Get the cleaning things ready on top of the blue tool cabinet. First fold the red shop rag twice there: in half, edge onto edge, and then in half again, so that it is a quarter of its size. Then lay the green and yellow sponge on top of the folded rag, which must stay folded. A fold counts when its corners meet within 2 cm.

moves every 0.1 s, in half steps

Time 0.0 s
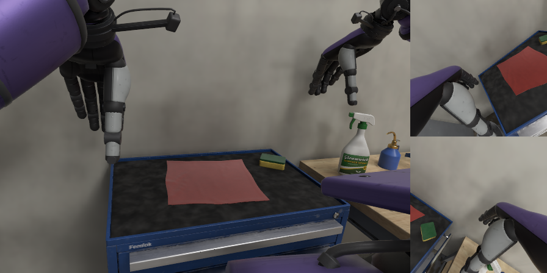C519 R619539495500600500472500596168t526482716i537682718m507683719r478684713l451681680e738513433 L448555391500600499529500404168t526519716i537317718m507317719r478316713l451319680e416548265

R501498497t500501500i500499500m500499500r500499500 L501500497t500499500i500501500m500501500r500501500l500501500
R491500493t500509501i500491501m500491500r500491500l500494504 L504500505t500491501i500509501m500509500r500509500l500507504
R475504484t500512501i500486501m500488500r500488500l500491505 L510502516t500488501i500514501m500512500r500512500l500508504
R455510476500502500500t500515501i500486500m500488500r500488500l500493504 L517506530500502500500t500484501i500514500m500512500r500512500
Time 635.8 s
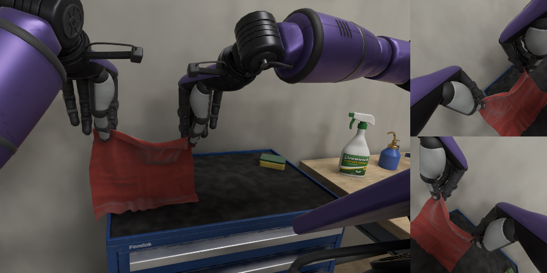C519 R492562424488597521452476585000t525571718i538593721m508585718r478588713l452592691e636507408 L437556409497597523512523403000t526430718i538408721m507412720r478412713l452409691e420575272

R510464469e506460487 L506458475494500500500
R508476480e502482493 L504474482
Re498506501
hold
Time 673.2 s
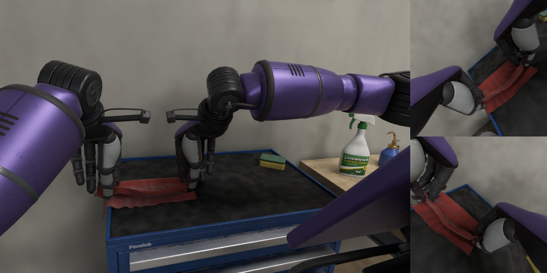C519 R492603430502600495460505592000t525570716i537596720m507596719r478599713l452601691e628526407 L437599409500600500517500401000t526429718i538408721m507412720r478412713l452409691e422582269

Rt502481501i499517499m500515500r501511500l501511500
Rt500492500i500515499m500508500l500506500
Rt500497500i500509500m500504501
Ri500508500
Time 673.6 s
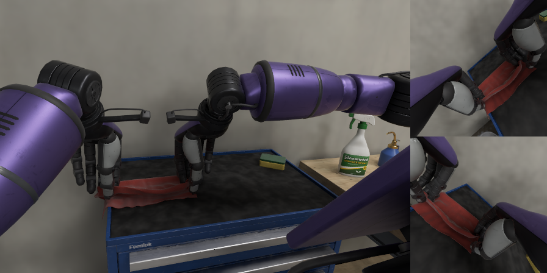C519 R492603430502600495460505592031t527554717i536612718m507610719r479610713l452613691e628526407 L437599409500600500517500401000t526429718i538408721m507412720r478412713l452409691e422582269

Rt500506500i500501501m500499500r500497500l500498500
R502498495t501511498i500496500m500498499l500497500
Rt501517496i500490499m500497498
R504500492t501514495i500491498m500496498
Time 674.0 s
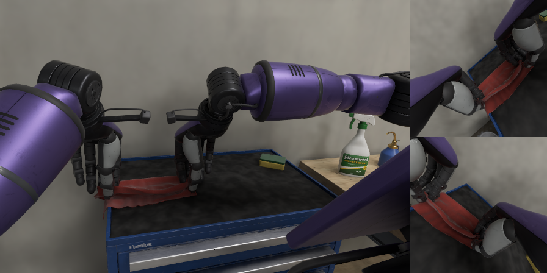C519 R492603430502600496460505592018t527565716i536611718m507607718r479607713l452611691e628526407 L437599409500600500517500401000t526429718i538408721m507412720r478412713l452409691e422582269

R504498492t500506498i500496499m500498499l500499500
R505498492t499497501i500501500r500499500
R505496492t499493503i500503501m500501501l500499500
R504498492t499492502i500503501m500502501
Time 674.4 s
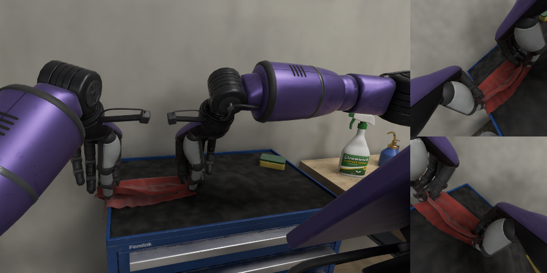C519 R493603429502600496460505592012t527568715i536608718m507606718r479607713l452610691e629525407 L437599409500600500517500401000t526429718i538408721m507412720r478412713l452409691e422582269

R503498490t500494502i500503501r499499500l500499500
R503498490t500495502
R504498492
R504498494t500497501i500501501m500500501
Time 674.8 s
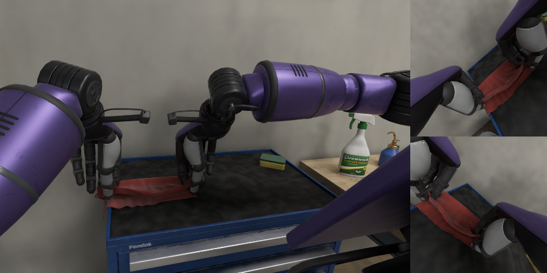C519 R493603428502600496460505592022t527561717i536611718m507607718r478606713l452609691e629525407 L437599409500600500517500401000t526429718i538408721m507412720r478412713l452409691e422582269

R504498494
Rr500499500l500499500
Rt500496500i500497500m500501500r500503500l500503500
Rt500495500m500502500r500504500l500505500
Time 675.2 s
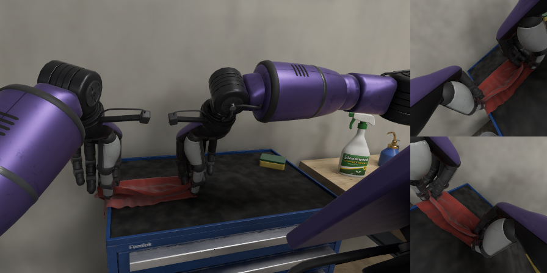C519 R493603427502600496460505592024t527559717i536611719m507607719r478606713l452609691e629525407 L437599409500600500517500401000t526429718i538408721m507412720r478412713l452409691e422582269

Ri501497500
Rl500502500
hold
hold
hold
hold
Ri499500500
hold
hold
Ri500501500
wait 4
Ri500501501
hold
hold
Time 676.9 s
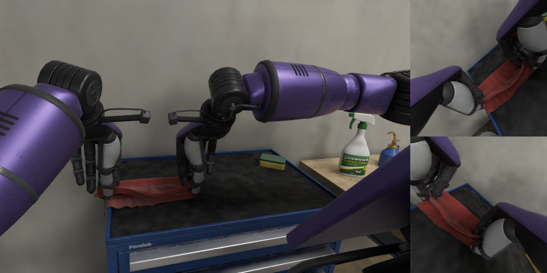C519 R493603427502600496460505592028t526555717i537609720m507609719r478609713l452614691e629525407 L437599409500600500517500401000t526429718i538408721m507412720r478412713l452409691e422582269

hold
hold
hold
Ri501502500
hold
hold
hold
Ri500501500
hold
hold
Ri499501500
hold
hold
hold
hold
hold
Ri501500500
hold
hold
Ri500500501
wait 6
Ri499500499
hold
hold
hold
hold
Ri501501501
hold
hold
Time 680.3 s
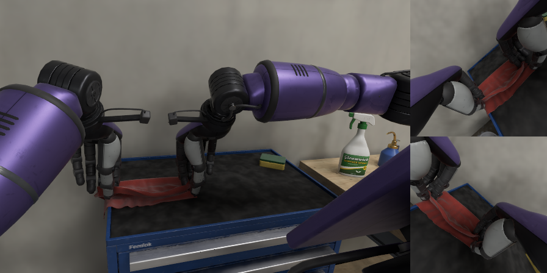C519 R493603427502600495460505592028t526555717i537609719m507609719r478609713l452614691e629525407 L437599409500600500517500401000t526429718i538408721m507412720r478412713l452409691e422582269

hold
hold
hold
hold
hold
hold
hold
hold
Ri500501500
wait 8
Ri499500500
R501498497
R501492497
R500482500
R501468502i501500500
R501460504502498499500
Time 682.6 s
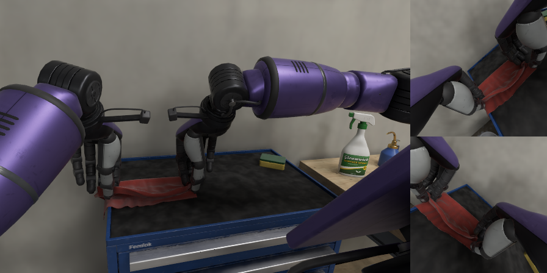C519 R493600428502600495460505592028t526555717i536609719m507609719r478609713l452614691e629523407 L437599409500600500517500401000t526429718i538408721m507412720r478412713l452409691e422582269

R507462508508490505500
R517468513514484510500
R525474516519478512500e563508551
R526476518520474514500e571508555
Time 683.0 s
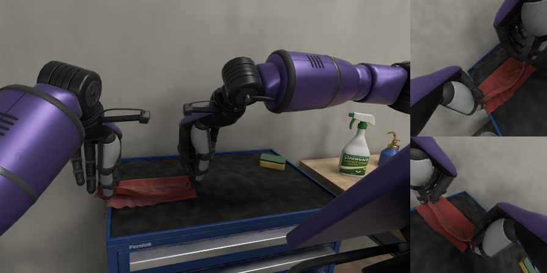C519 R496593431497600506451493587028t526555717i537609719m507609719r478609713l452614691e638519413 L437599409500600500517500401000t526429718i538408721m507412720r478412713l452409691e422582268

R526482518518472515500e573514554
R527490520516472513500e579516552
R527500522512472515500e583530553
R526500525511472517500e588542553
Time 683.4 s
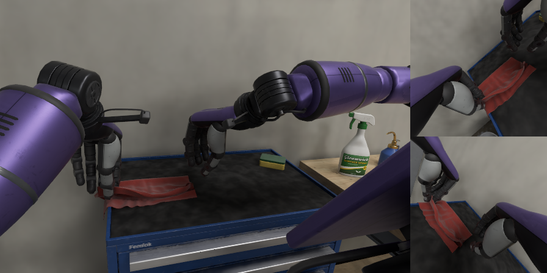C519 R499590437482596520436473572028t526555717i537609719m507609719r478610713l452614691e655518424 L437599409500600500517500401000t526429718i538408721m507412720r478412713l452409691e422582268

R529506521507472519500
R525504523507470519500
R527510522507470519500
R526512525508470521500
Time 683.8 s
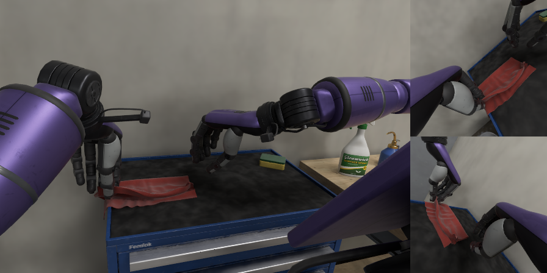C519 R504590442465591522426458553028t526555717i537609719m507609719r478610713l452614691e675527433 L437599409500600500517500401000t526429718i538408721m507412720r478412713l452409691e422582268

R526514525508470521500
R524514525508470521500
R523518523508470521500
R521522522508472521500e568600511
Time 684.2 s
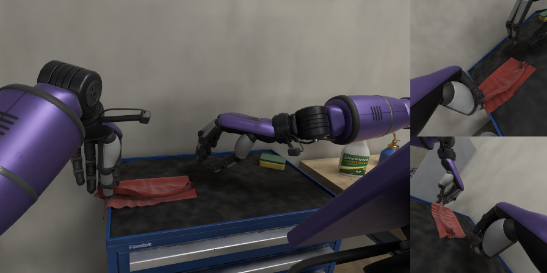C519 R507593447448583520423444531028t526555717i537609719m507609719r478610713l452614691e693540438 L437599409500600500517500401000t526429718i538408721m507412720r478412713l452409691e422582268

R520522520507476519500e553608504
R517520517504480516500e538596499
R510512511503486514500e522572496
R506510506502492510500e507552495
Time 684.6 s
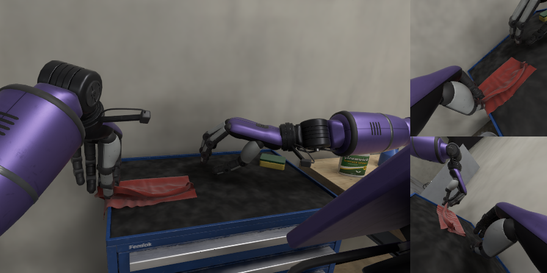C519 R510596451437576514425435516028t526555717i537609719m507609719r478610713l452614691e703556439 L437599409500600500517500401000t526429718i538408721m507412720r478412713l452409691e422582268

R503504503e501534496
Re495514498
hold
R501500496500500500500
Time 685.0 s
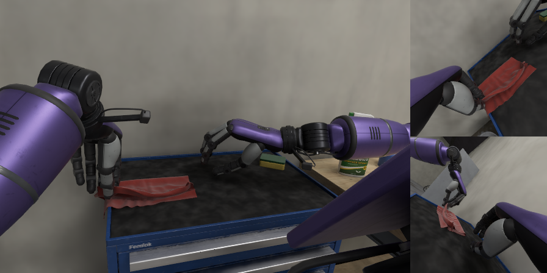C519 R510597452435574514427433515028t526555717i537609719m507609719r478610713l452614691e704560438 L437599409500600500517500401000t526429718i538408721m507412720r478412713l452409691e422582269

hold
hold
hold
hold
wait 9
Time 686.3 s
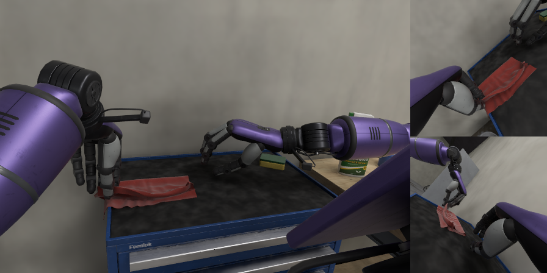C519 R510597452435574514427433515028t526555717i537609719m507609719r478610713l452614691e704560438 L437599409500600500517500401000t526429718i538408721m507412720r478412713l452409691e422582269

hold
hold
hold
hold
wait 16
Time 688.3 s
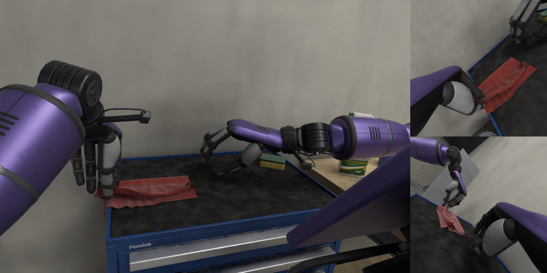C519 R510597452435574514427433515028t526555717i537609719m507609719r478610713l452614691e704560438 L437599409500600500517500401000t526429718i538408721m507412720r478412713l452409691e422582269

hold
hold
hold
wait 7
R493488488499508496500e482516496
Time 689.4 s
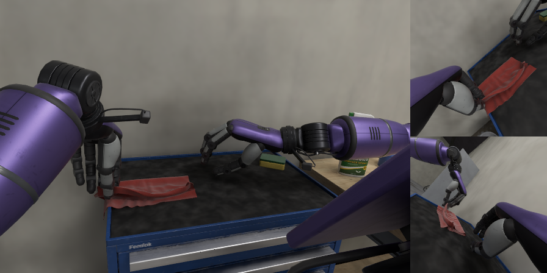C519 R510597452435574514427433515028t526555717i537609719m507609719r478610713l452614691e704560438 L437599409500600500517500401000t526429718i538408721m507412720r478412713l452409691e422582269

R487476475495518493500e468532493
R479466461495526491500e443524491
R475464460496530489500e428510490
R474468458498532488500e417492490
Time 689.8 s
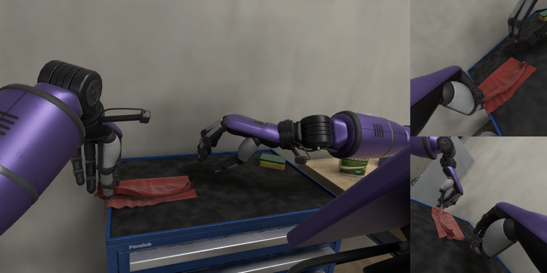C519 R507592447440578519427438528028t526555717i537609719m507609719r478610713l452614691e695565437 L437599409500600500517500401000t526429718i538408721m507412720r478412713l452409691e422582269

R475474460497532486500e411466490
R474478463497532486500e405458486
R474482463495532487500
R474488465495532487500
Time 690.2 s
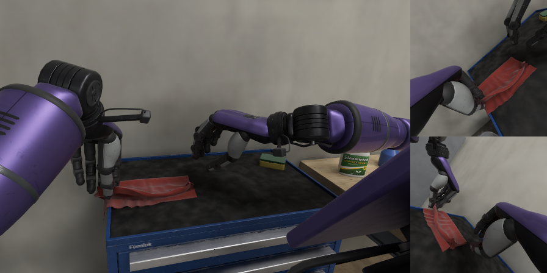C519 R502587440455584529433446551028t526555717i537609719m507609719r478610713l452614691e676558434 L437599409500600500517500401000t526429718i538408721m507412720r478412713l452409691e422582269

R473490467496530484500e402448470
R475492471496530484500e398424465
R475492471497532486500e399416458
R477500472496534489500e406426451
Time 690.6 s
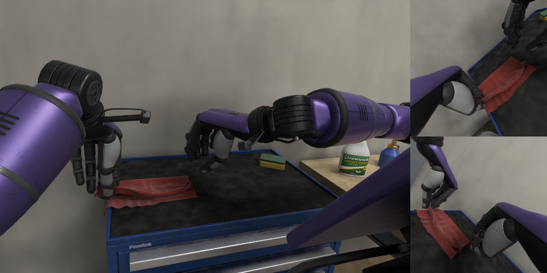C519 R498587434470589533443455569028t526555717i537609719m507609719r478610713l452614691e655544427 L437599408500600500517500401000t526429718i538408721m507412720r478412713l452409691e422583269

R477504477494534489500e410436446
R479516478492532490500e414456444
R480526480493532492500e419472442
R484530485495528493500e432492448
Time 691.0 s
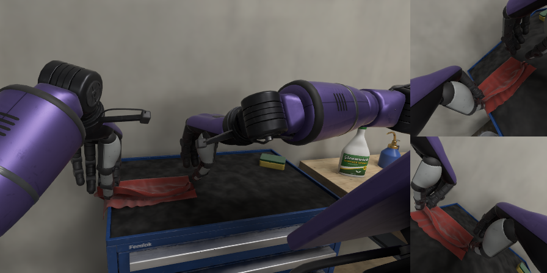C519 R494590430482593532457463582028t526555717i537609719m507609719r478610713l452614691e637533415 L437599408500600500517500401000t526429718i538408721m507412720r478412713l452409691e422583269

R488520490499520496500
R497524492501510497500
R499528498
R501526497
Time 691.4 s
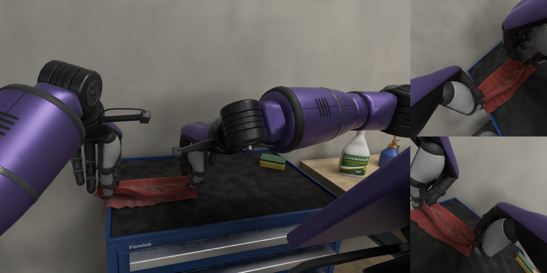C519 R492597429489594532467466588028t526555717i537609719m507609719r478610713l452614691e629534409 L437599409500600500517500401000t526429718i538408721m507412720r478412713l452409691e422582269

R504520492
R505514490
R503512490
R503510490
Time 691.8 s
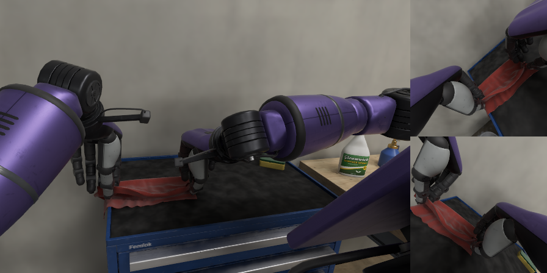C519 R493601428488594533467465588028t526555717i537609719m507609719r478610713l452614691e630536410 L437599409500600500517500401000t526429718i538408721m507412720r478412713l452409691e422582269

R501508491
hold
hold
R501504497t500495502
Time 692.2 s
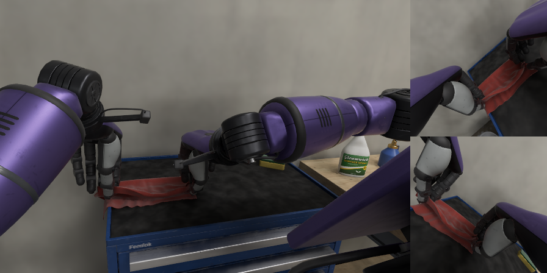C519 R493602427488594533467465588024t526559716i537609719m507609719r478610713l452614691e629536409 L437599409500600500517500401000t526429718i538408721m507412720r478412713l452409691e422582269

Rt500494502
Rt500493502
Rt500492502
Rt500491502
Rt500490502
Rt500489502
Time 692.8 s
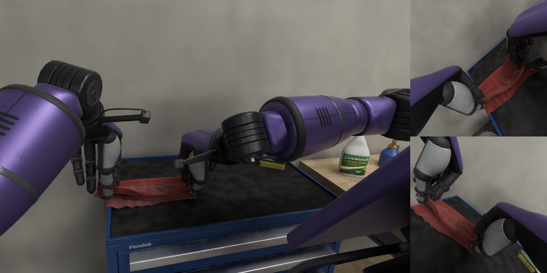C519 R493602427488594532467465588024t526558717i537609719m507609719r478610713l452614691e630536410 L437599409500600500517500401000t526429718i538408721m507412720r478412713l452409691e422582269

hold
Rt500489503
Rt500488503
hold
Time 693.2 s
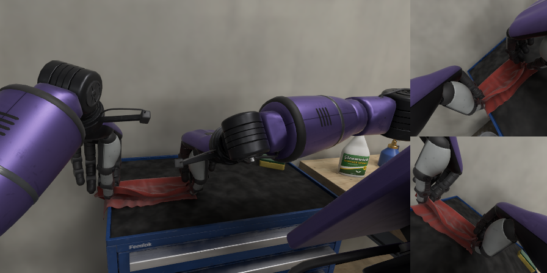C519 R493602427488594533467465588025t526558717i537609719m507609719r478610713l452614691e630536410 L437599409500600500517500401000t526429718i538408721m507412720r478412713l452409691e422582269

Rt500487502
hold
Rt500487502
Rt500489502i500499500m500499500r500498500l500499500
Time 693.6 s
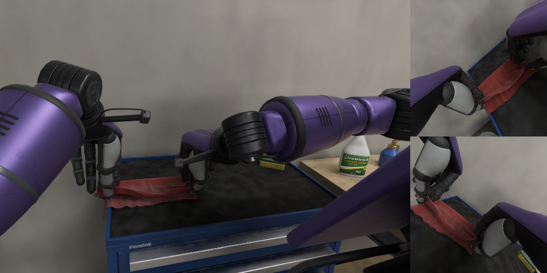C519 R493602427488594532467465588027t527556717i537609719m507609719r478610713l452614691e630536410 L437599409500600500517500401000t526429718i538408721m507412720r478412713l452409691e422582269

R501502496t500500501i500495500m500495500r500494500l500495500
R500492494t500502501
R499482496492498496500t500503500i500495500m500495500l500495500
R498472501483494494500t500502500i500499500m500499500r500498500l500496500
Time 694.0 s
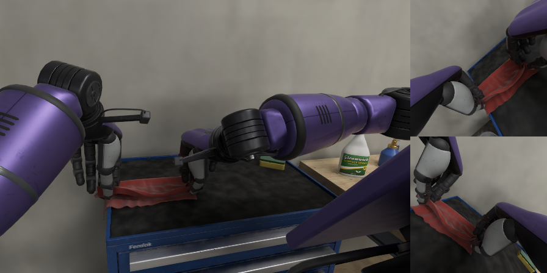C519 R493600427489595531466468588021t527557718i537604719m507604719r478604713l452609691e630535409 L437599409500600500517500401000t526429718i538408721m507412720r478412713l452409691e422582269

R498472505478494491500t500507498i500497499m500498499r500495500l500494500
R496484506478494491500t500504500i500499500m500499500r501500500l500499500
R494492502478494491500t500506498i500497499m500498499r501496499l500496500e502492499
R495494504478496493500t501509497i499494498m500497499r500502500l500502500e499486496
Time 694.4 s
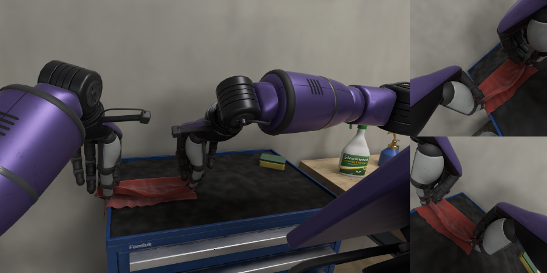C519 R492598427496599513460487591013t527563717i537602719m507602719r478601713l452605691e630532409 L437599409500600500517500401000t526429718i538408721m507412720r478412713l452409691e422582269

R496490506481496494500t500501500i500499500m500499500l500502500
R497492503481496494500t500503500i500499500m500499500r500503500e488504491
R498496501486496497500t500506499i500498500m500499500e492502495
Rt499496502i500503501m500501501
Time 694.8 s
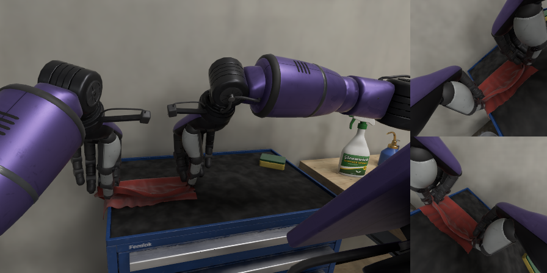C519 R492597427502600498457502590007t527567716i537599718m507601719r478603713l452606691e628528407 L437599409500600500517500401000t526429718i538408721m507412720r478412713l452409691e422582269

Rt499493502i500503501
R501494497
hold
hold
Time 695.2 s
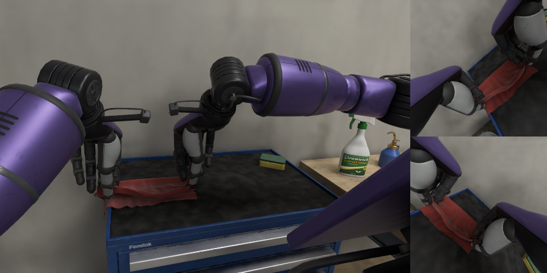C519 R492596427501600498457502590013t526562718i537601719m507602720r478603713l452606691e628528408 L437598409500600500517500401000t526429718i538408721m507412720r478412713l452409691e422583269

hold
hold
hold
hold
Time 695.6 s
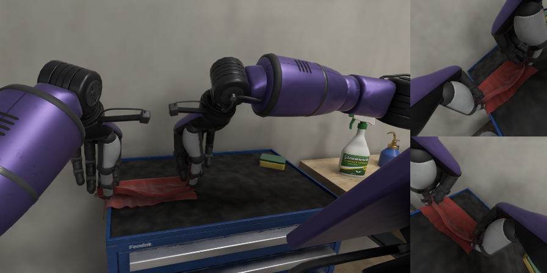C519 R491597427501600498457502590014t526562718i537601719m507602720r478603713l452606691e628528408 L437599409500600500517500401000t526429718i538408721m507412720r478412713l452409691e422583269

hold
hold
hold
hold
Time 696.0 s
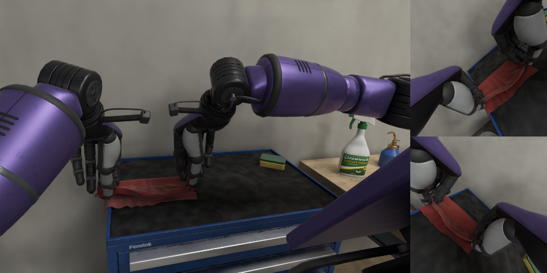C519 R491597427501600498457502590014t526562718i537601719m507602720r478603713l452606691e628528408 L437599409500600500517500401000t526429718i538408721m507412720r478412713l452409691e422583269

hold
hold
hold
hold
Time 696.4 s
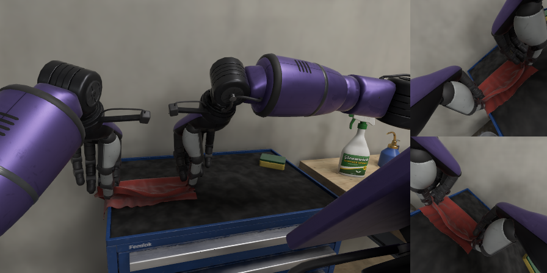C519 R491597427501600498457502590014t526562718i537601719m507602720r478603713l452606691e628528408 L437599409500600500517500401000t526429718i538408721m507412720r478412713l452409691e422583269

hold
hold
hold
hold
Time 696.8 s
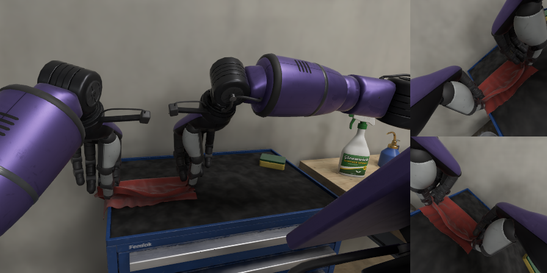C519 R491597427501600498457502590014t526562718i537601719m507602720r478603713l452606691e628528408 L437599409500600500517500401000t526429718i538408721m507412720r478412713l452409691e422583269

hold
hold
hold
hold
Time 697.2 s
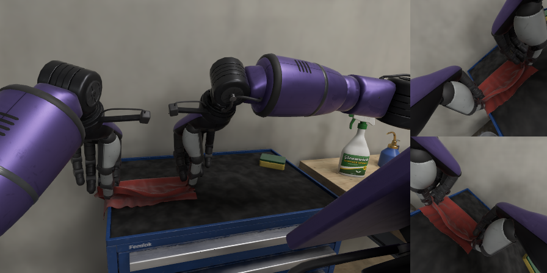C519 R491597427501600498457502590014t526562718i537601719m507602720r478603713l452606691e628528408 L437599409500600500517500401000t526429718i538408721m507412720r478412713l452409691e422583269

hold
hold
hold
hold
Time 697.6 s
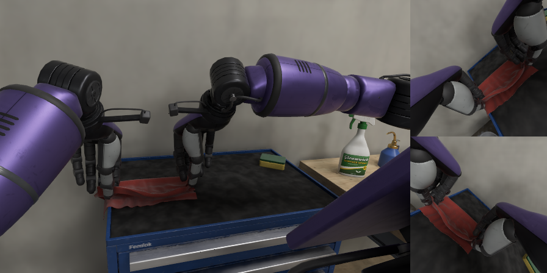C519 R491597427501600498457502590014t526562718i537601719m507602720r478603713l452606691e628528408 L437599409500600500517500401000t526429718i538408721m507412720r478412713l452409691e422583269

hold
hold
hold
hold
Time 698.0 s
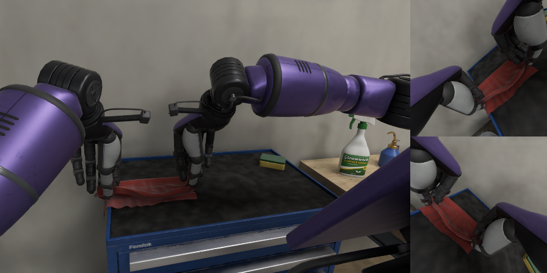C519 R491597427501600498457502590014t526562718i537601719m507602720r478603713l452606691e628528408 L437599409500600500517500401000t526429718i538408721m507412720r478412713l452409691e422583269

hold
hold
hold
hold
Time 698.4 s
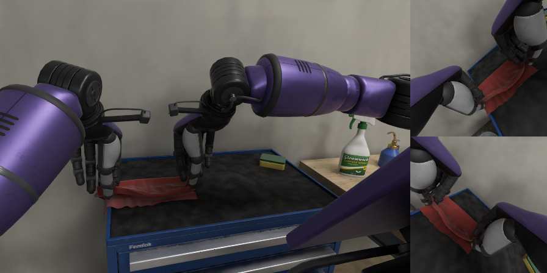C519 R491597427501600498457502590014t526562718i537601719m507602720r478603713l452606691e628528408 L437599409500600500517500401000t526429718i538408721m507412720r478412713l452409691e422583269

hold
hold
hold
hold
R502498499
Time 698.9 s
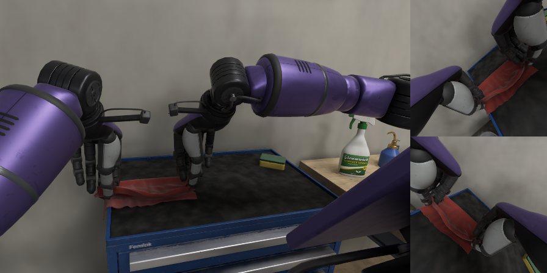C519 R491597427501600498457502590014t526562718i537601719m507602720r478603713l452606691e628528408 L437599409500600500517500401000t526429718i538408721m507412720r478412713l452409691e422583269

R500500506
R497502516
R494500524
R493500528
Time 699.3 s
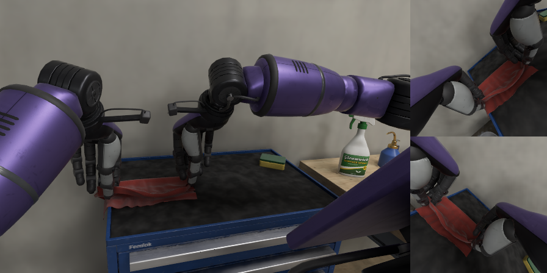C519 R490597430502600498457503590014t526562718i537601719m507602720r478603713l452606691e628528407 L437599409500600500517500401000t526429718i538408721m507412720r478412713l452409691e422583269

R494502530
R493508528
R494514524501500502500
R494520519500502500500
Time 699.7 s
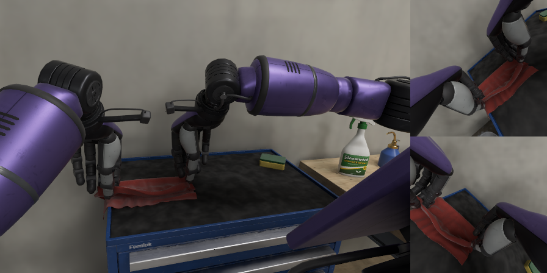C519 R489599437502600497457504590014t526562718i537601719m507602720r478603713l452606691e626530406 L437599409500600500517500401000t526429718i538408721m507412720r478412713l452409691e422583269

R497522514500502500500
R498520507499500503500
R501514502499500503500
R504508499e492508495
